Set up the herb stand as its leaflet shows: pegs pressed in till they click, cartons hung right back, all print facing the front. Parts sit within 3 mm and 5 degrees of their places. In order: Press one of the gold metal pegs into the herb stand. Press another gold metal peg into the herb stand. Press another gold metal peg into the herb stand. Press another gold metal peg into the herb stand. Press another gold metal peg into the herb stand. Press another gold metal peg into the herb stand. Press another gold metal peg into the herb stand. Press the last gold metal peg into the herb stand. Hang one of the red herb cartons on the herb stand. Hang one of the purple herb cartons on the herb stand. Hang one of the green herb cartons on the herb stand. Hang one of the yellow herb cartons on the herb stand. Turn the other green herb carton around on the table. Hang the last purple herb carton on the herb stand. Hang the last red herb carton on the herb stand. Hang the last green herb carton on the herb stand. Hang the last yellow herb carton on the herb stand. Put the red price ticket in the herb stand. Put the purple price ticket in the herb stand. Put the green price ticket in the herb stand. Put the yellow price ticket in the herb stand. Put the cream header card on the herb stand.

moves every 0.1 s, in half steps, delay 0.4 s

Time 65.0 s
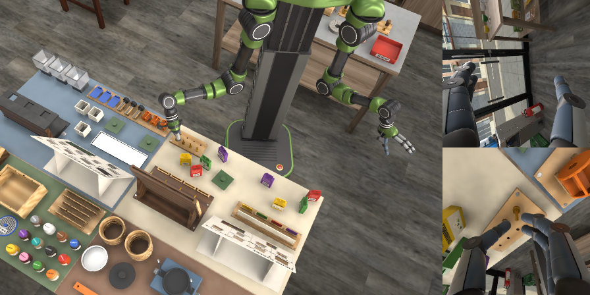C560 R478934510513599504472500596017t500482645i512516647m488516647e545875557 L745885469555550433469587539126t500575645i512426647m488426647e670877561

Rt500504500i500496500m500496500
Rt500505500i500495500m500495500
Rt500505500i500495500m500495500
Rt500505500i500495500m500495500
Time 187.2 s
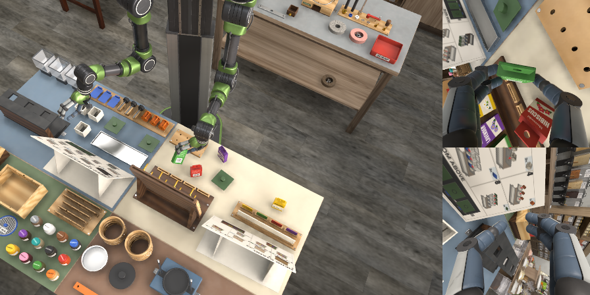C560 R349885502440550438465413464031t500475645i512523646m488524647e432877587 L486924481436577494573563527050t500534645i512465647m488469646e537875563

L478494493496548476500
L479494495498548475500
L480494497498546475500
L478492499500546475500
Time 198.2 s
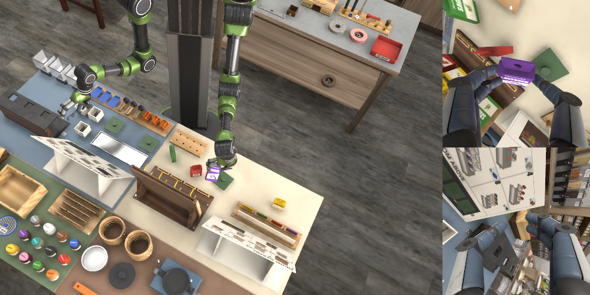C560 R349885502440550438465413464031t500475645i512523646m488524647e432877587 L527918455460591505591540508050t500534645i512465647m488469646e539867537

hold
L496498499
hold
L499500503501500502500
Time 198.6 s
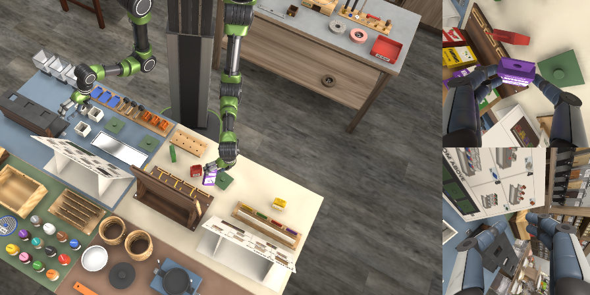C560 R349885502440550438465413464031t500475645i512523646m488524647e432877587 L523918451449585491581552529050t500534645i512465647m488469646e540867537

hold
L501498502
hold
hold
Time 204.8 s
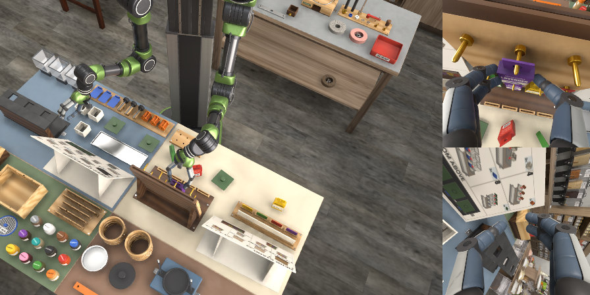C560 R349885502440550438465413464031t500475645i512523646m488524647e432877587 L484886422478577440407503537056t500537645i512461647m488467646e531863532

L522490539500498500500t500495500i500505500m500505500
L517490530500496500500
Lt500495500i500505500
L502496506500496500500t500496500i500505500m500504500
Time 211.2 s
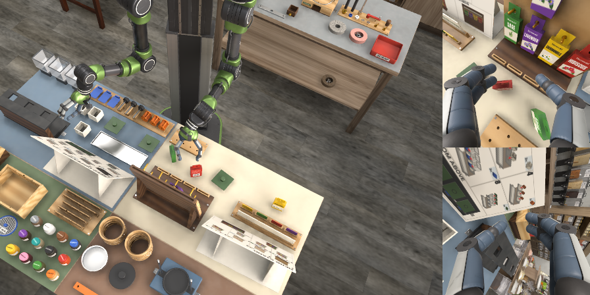C560 R349885502440550438465413464031t500475645i512523646m488524647e432877587 L494905465507571430400503493066t500542646i512459647m488460646e544877583

L508526487
L504510492
hold
hold
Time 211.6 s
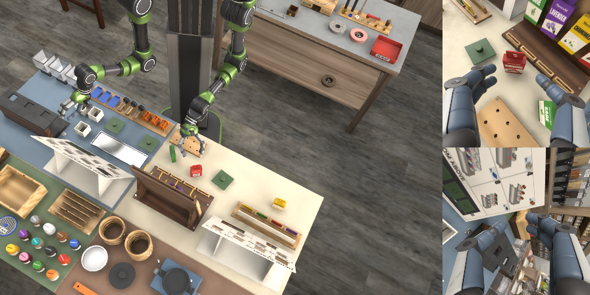C560 R349885502440550438465413464031t500475645i512523646m488524647e431877587 L499918476519569431404500473066t500542646i512459647m488460646e550875593

hold
hold
hold
L505506496
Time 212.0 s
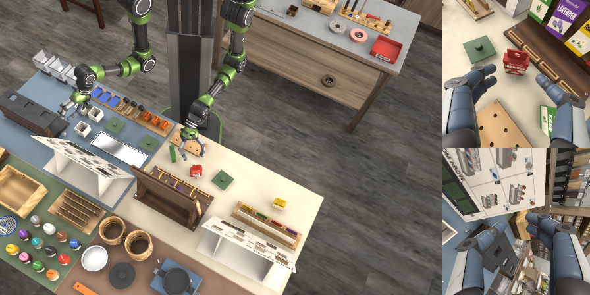C560 R349885502440550438465414464031t500475645i512523646m488524647e431877587 L499921474521569431404500471066t500542646i512459647m488460646e549876592

L507512489
L510524480
L511532471
L513538464
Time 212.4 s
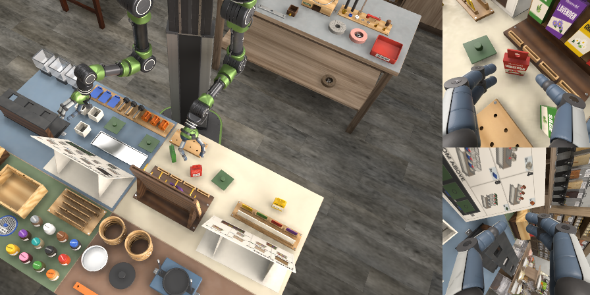C560 R349885502440550438465413464031t500475645i512523646m488524647e432877587 L499921474521569431404500471066t500542646i512459647m488460646e549876592

L513538459
L511534466
L510524475
L506514487
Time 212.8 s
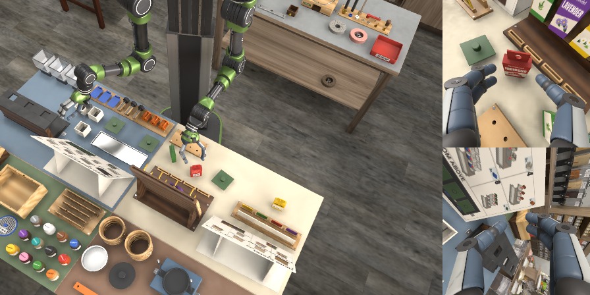C560 R349885502440550438465413464031t500475645i512523646m488524647e431877587 L501925471521569431404500471066t500542646i512459647m488460646e548876590

hold
hold
Lt500496500i500504500m500504500
Lt500488500i500512500m500512500
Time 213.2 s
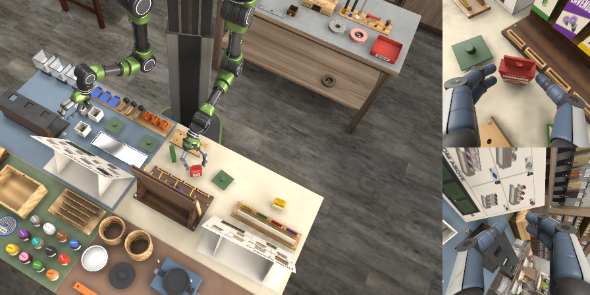C560 R349885502440550438465414464031t500475645i512523646m488524647e432877587 L502931465521570431404500471066t500542646i512459647m488460646e545877586

Lt500488500m500512500
Lt500498500i500502500m500502500
Lt500496499i500505499m500501500
Lt500491498i500509498m500503499
L501496502t500490498m500505499
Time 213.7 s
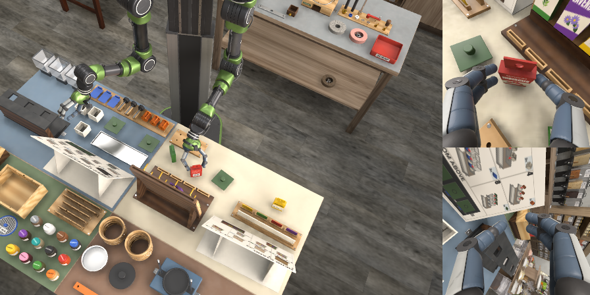C560 R349885502440550438465413464031t500475645i512523646m488524647e432877587 L503931465521569431404500471058t500538646i512463647m488463647e545877585

L501476502t500488498i500513498m500507499
L501452502
L494430500500506500500
L483418500502514499500
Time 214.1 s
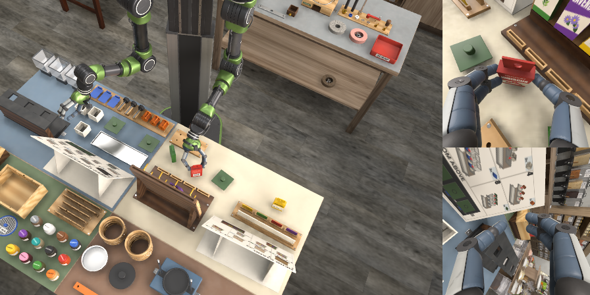C560 R349885502440550438465413464031t500475645i512523646m488524647e432877587 L503931465521569431404500471051t500534645i512464647m488469646e545877585

L455410493504526499500
L427406485504534499500
L402406480506540498500
L390408475506544498500
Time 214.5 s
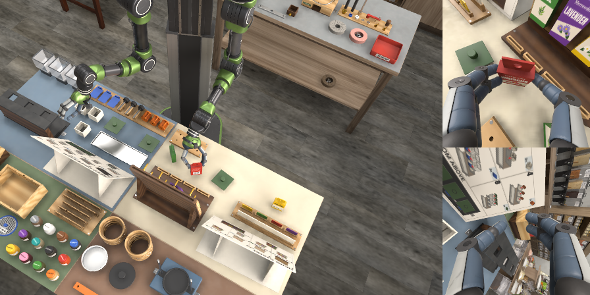C560 R349885502440550438465413464031t500475645i512523646m488524647e432877587 L502924465520570431404500472050t500534645i512465647m488469647e545877586

L385408475506546500500
L386406477504546501500
L388404478504546501500
L390404477504546501500
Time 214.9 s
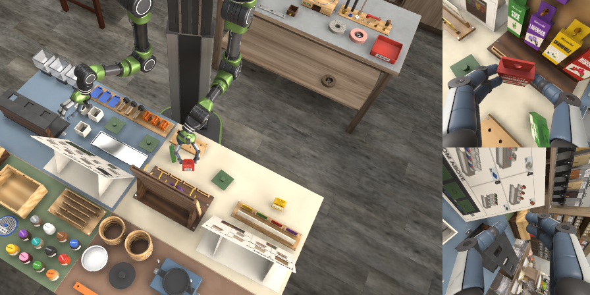C560 R349885502440550438465413464031t500475645i512523646m488524647e432877587 L493912463510571430401501487050t500534645i512465647m488469647e543877581

L394412470506546500500
L399426461506544500500
L419452450506534500500
L439478447504524501500
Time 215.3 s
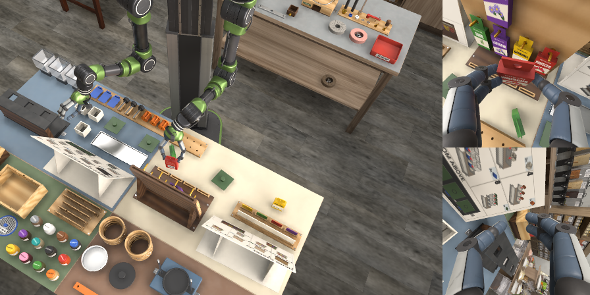C560 R349885502440550438465414464031t500475645i512523646m488524647e432877587 L472896458491573432401502515050t500534645i512465647m488469647e536876568

L466494459
L483500476
hold
hold
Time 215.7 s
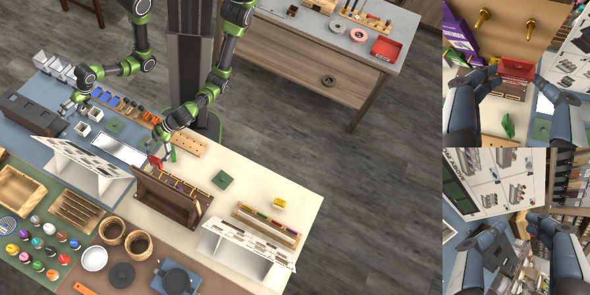C560 R349885502440550438465414464031t500475645i512523646m488524647e432877587 L456885451477575438407501536050t500534645i512465647m488469647e527871552

L503498501
hold
hold
hold
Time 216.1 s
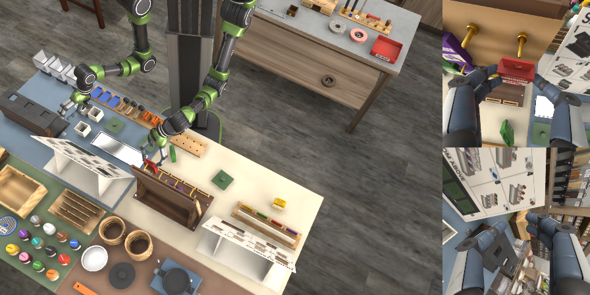C560 R349885502440550438465414464031t500475645i512523646m488524647e432877587 L453885446475576440408501540050t500534645i512465647m488469647e523868546

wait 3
L499496498502496499500
L496496495502494499500
L491498486502494499500
L490500482
L488502477
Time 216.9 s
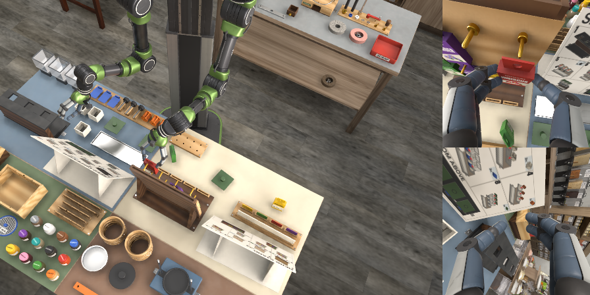C560 R349885502440550438465413464031t500475645i512523646m488524647e432877587 L453885446475576440408501540050t500534645i512465647m488469647e523868546

L488502479t500492499i500509499m500506499
L492502484500500500500t500497500i500503500m500502500
Lt500501500i500499500m500499500
Lt500502500i500498500m500498500
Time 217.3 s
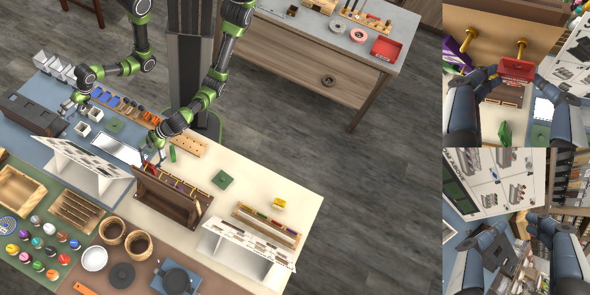C560 R349885502440550438465414464031t500475645i512523646m488524647e432877587 L451885444477576440407501537050t500534645i512465647m488469647e522867544

Lt500503500i500497500m500496500
Lt500504500i500496500m500495500
hold
Li500500499m500496500
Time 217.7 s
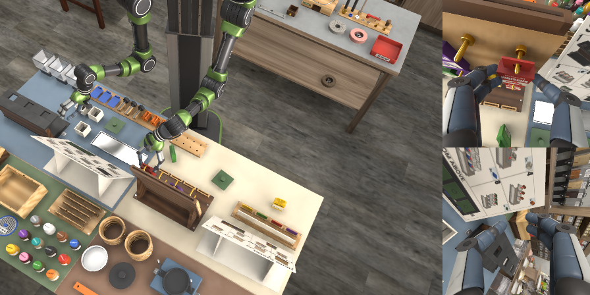C560 R349885502440550438465414464031t500475645i512523646m488524647e432877587 L450886441477576440407501537052t500535646i512463647m488469647e520866541

L504498505m500497500
L512494521
L521490535t500496500i500504500m500505500
L521492535500498500500t500495500i500505500m500505500
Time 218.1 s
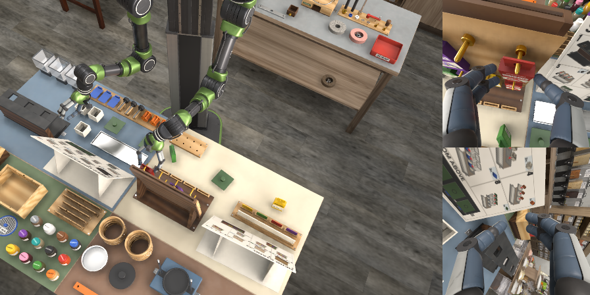C560 R349885502440550438465413464031t500475645i512523646m488524647e432877587 L450886441477576440407501537060t500539646i512459647m488464647e520866541

L514494523500496500500t500495500i500505500m500505500
Lt500495500i500505500m500504500
Lt500499500i500501500m500501500
Lt500496499i500503500m500504499
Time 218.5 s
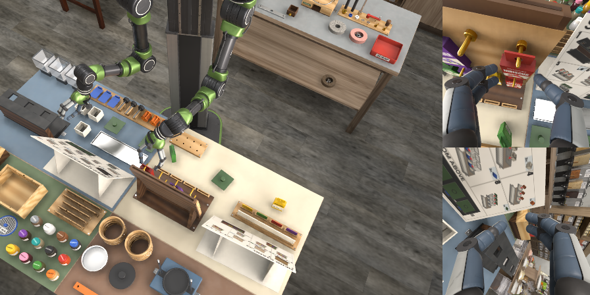C560 R349886502440550438465414464031t500475645i512523646m488524647e432877587 L451885444477576440407501537057t500537646i512462646m488464647e521867543

Lt500496500i500503500m500504500
Lt500495500i500505500m500505500
Lt500495500i500505500m500504500
Lt500496500i500505500m500504500
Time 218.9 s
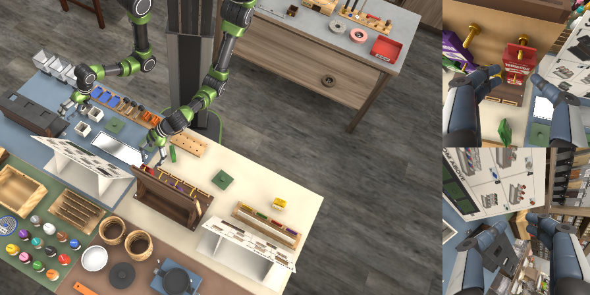C560 R349885502440550438465413464031t500475645i512523646m488524647e432877587 L452885446478576440407501536049t500533646i512467646m488468647e522868545

Li500505500m500503500
Lt500497500i500502500
L502498499t500493498i500504499m500505499
L498498494t500500501i500501500m500501500
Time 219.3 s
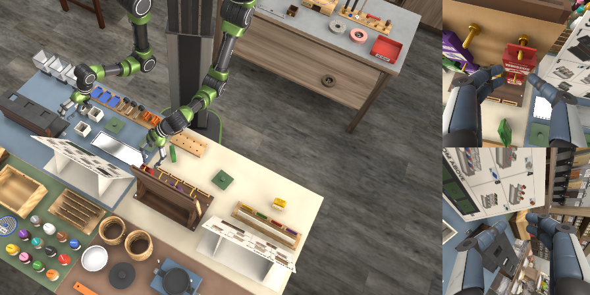C560 R349885502440550438465413464031t500475645i512523646m488524647e432877587 L452885446478577440407501535038t500527645i512472647m488473647e522868545

L495500487t500502500i500501500
L493502481t500503501
L493502479
L494502483
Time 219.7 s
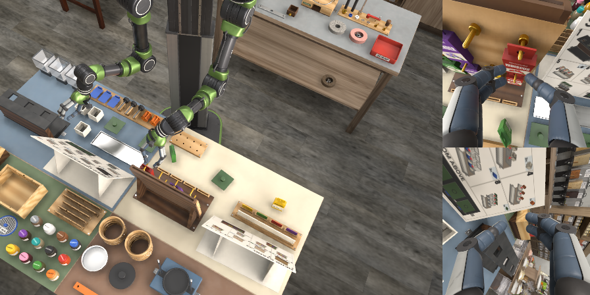C560 R349885502440550438465414464031t500475645i512523646m488524647e432877587 L452885446478577440407501536029t500522645i512476646m488477646e522868545

L495500487
hold
hold
hold
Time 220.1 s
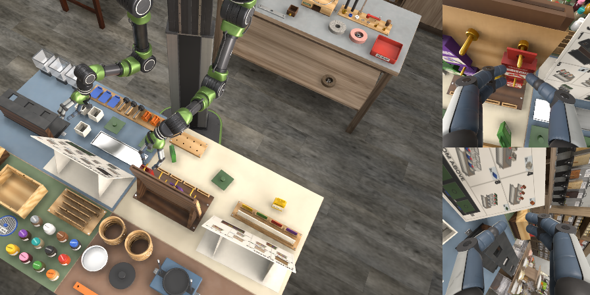C560 R349885502440550438465414464031t500475645i512523646m488524647e432877587 L451885443478577440407501535032t500525646i512476646m488477646e521867543

R529496511502496499500 L507496514
R560496521504490499500 L515494531499500498500
R597500527508482497500 L522492551
R620504528510476499500 L528490567t500504500i500496500m500495500
R634514519511470496500 L527492582t500505500i500495500m500494500
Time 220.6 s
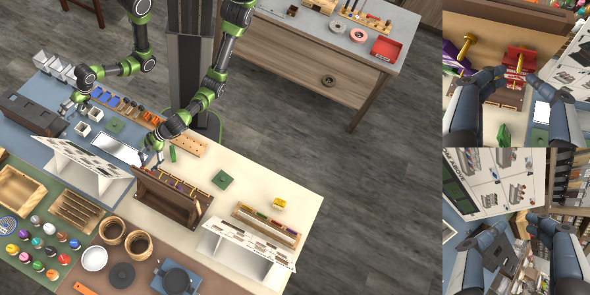C560 R349885502440550438465413464031t500475645i512523646m488524647e432877587 L450886441478577440407501536032t500525646i512476646m488477646e520866541

R639520508513468495500 L520494588
R638526500515466495500 L511498568
R637530496515464495500
R637532498515464495500
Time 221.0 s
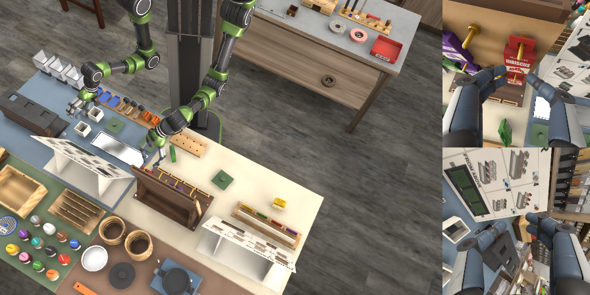C560 R358886505444552436466415460031t500475645i512523646m488524647e437876594 L452885446478577439407502536032t500525646i512476646m488477646e523869546

R639534502514462493500
R637534511513462493500 L501498504
R636536520510460492500
R630538533508460493500
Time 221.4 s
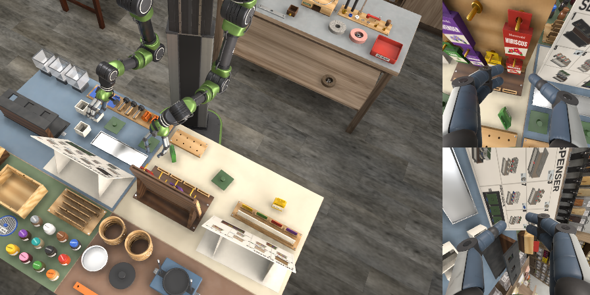C560 R383889506458559431474419447031t500475645i512523646m488524647e442875604 L455884459479576439407502536042t500530646i512471646m488471646e526872555

R622540540506462492500
R606536541504466492500
R587528535502470493500
R557518524
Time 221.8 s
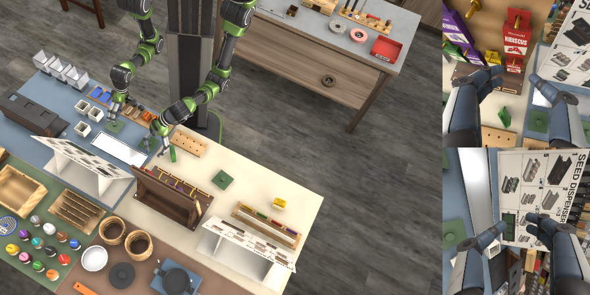C560 R404895507474565429483424437031t500475645i512523646m488524647e440872614 L455884459479577439407502536042t500530646i512471646m488471646e526872555

hold
hold
R503500503499498498500
hold
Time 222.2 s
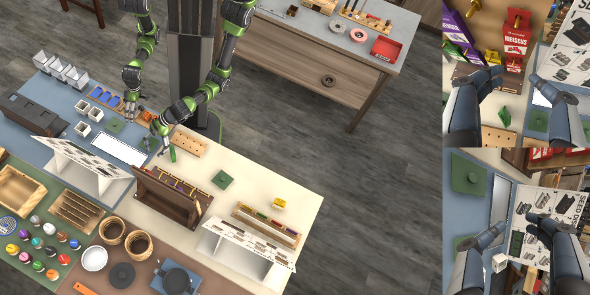C560 R422901513490568427493427432031t500475645i512523646m488524647e436868626 L455884459479577439407502536042t500530646i512471646m488471646e526872555

hold
hold
hold
hold
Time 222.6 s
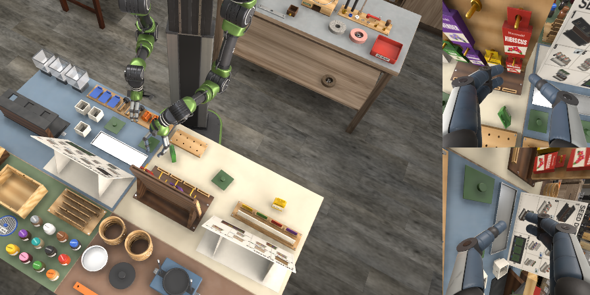C560 R426903515495568427495427432031t500475645i512523646m488524647e435867628 L455884459479577439407502536042t500530646i512471646m488471646e526872555

hold
L499498503
hold
hold
L501500502
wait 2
B501503496
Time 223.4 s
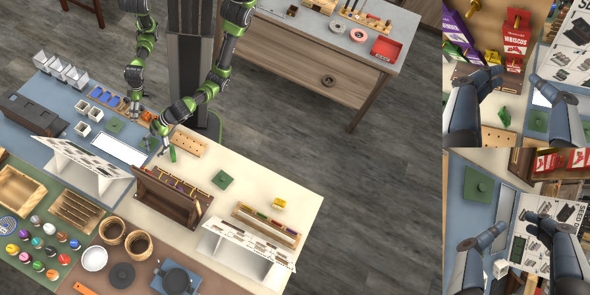C560 R426903515495568427495427432031t500475645i512523646m488524647e435867628 L455884459479577439407502536042t500530646i512471646m488471646e526872555

B503512485
B506525469
B510537453
R513496499 B514547441
L510498498501500502500 B517554432
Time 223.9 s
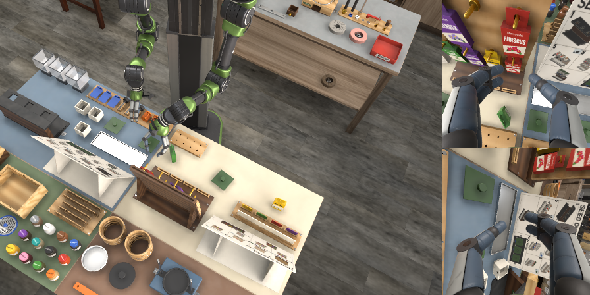C560 R426903515495568427494427432031t500475645i512523646m488524647e436867628 L454884459478577440407502536042t500530646i512471646m488471646e526872555

B518558427
B518558426
B517555430
B515548438
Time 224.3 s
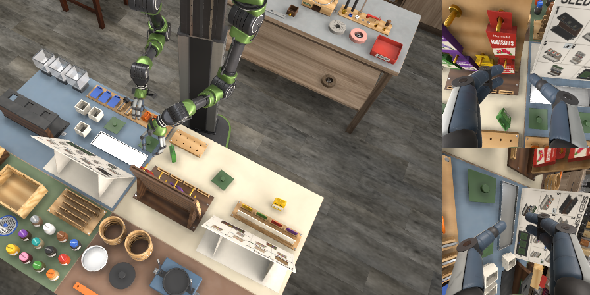C560 R430902519485568428485427434031t500475645i512523646m488524647e452867629 L450884460470577443413502549042t500530646i512471646m488471646e534872546

B511539450
B508527465
B504514482
hold
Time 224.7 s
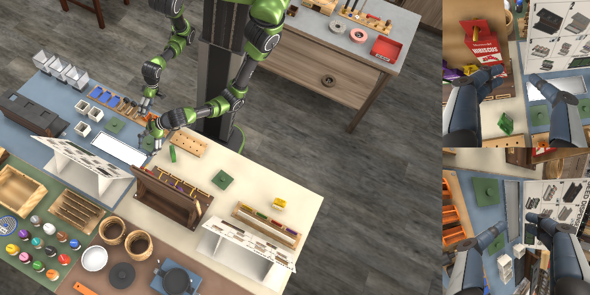C560 R437902522470568433472427438031t500475645i512523646m488524647e481867627 L444884460459577451424501566042t500530646i512471646m488471646e543872528

hold
hold
hold
hold
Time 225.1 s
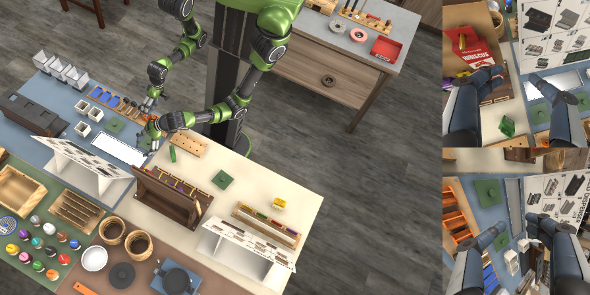C560 R440902523464568436467427440031t500475645i512523646m488524647e495867623 L442884460455577455430501572042t500530646i512471646m488471646e546872518

hold
hold
hold
hold
